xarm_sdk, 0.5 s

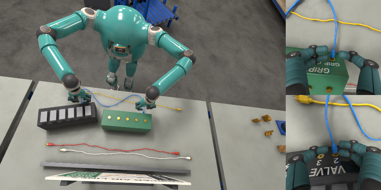R 595 -134 62, 3 1 -100, -27 96 0, 23, tips 0 -21 130, 12 20 130, -12 19 131. L 550 271 81, -2 -1 -100, -21 98 0, 23, tips 0 21 129, 12 -19 131, -12 -20 131. Base. Camera 899 176 924, -46 7 -88, -17 97 17
right.set_servo_cartesian([594.5, -134.1, 62.3, 179.9, 2.0, -164.3])
right.set_gripper_position(154)
right.move_thumb(0.0, -20.6, 129.8)
right.move_index(11.5, 19.5, 130.5)
right.move_middle(-11.5, 19.3, 130.5)
left.set_servo_cartesian([550.4, 271.3, 80.6, 180.0, -1.4, -167.6])
left.set_gripper_position(156)
left.move_thumb(0.0, 20.8, 129.3)
left.move_index(11.5, -19.5, 130.9)
left.move_middle(-11.5, -19.6, 130.9)
base.move(0.0, 0.0, 0.0)

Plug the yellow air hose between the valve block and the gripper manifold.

right.set_servo_cartesian([577.2, -144.5, 81.1, 179.7, 1.5, -185.3])
right.set_gripper_position(153)
right.move_thumb(0.0, -20.5, 129.8)
right.move_index(11.5, 19.4, 130.4)
right.move_middle(-11.5, 19.3, 131.2)
left.set_servo_cartesian([518.9, 307.4, 105.3, 179.4, -1.1, -150.2])
left.set_gripper_position(158)
left.move_thumb(0.0, 21.4, 129.9)
left.move_index(11.5, -20.0, 131.0)
left.move_middle(-11.5, -19.4, 131.0)
